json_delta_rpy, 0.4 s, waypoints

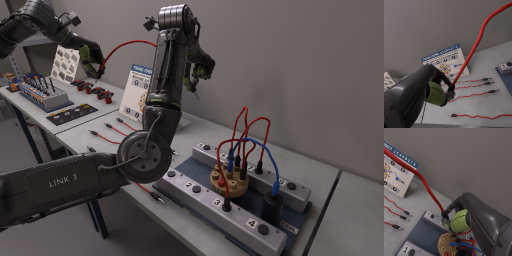R 617 -193 368, 3 18 -98, 99 13 5, 3, tips 17 35 124, 18 61 126, 7 45 63, -10 43 56, -22 42 51. L 473 113 383, 13 -11 -99, -92 -38 -8, 4, tips 18 -33 124, 19 -59 125, 7 -46 62, -11 -44 56, -22 -42 51. Base. Camera 152 -656 602, 61 61 -50, 70 -71 -2

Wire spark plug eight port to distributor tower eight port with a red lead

{"right": {"position": {"x": 0.5, "y": -1.2, "z": -0.7}, "rotation": {"roll": 0.1, "pitch": 0.1, "yaw": 0.0}, "grip": 0.00, "thumb": {"thumb_x": 2.5, "thumb_y": 21.3, "thumb_z": -8.2}, "index": {"index_x": 1.3, "index_y": -21.2, "index_z": -8.3}, "middle": {"middle_x": 0.0, "middle_y": 0.0, "middle_z": -0.1}, "ring": {"ring_x": -0.1, "ring_y": 0.3, "ring_z": -0.2}, "little": {"little_x": 0.6, "little_y": -0.5, "little_z": 0.4}}, "left": {"position": {"x": 0.6, "y": -1.6, "z": 0.0}, "rotation": {"roll": 0.1, "pitch": 0.1, "yaw": 0.0}, "grip": 0.00, "thumb": {"thumb_x": 3.0, "thumb_y": -19.3, "thumb_z": -7.1}, "index": {"index_x": 0.3, "index_y": 19.8, "index_z": -8.8}, "middle": {"middle_x": 0.0, "middle_y": 0.4, "middle_z": 0.4}, "ring": {"ring_x": 0.3, "ring_y": 0.8, "ring_z": 0.0}, "little": {"little_x": 0.2, "little_y": 0.5, "little_z": -0.4}}, "base": {"forward": 88.7, "left": -28.3, "turn_left": -5.1}}
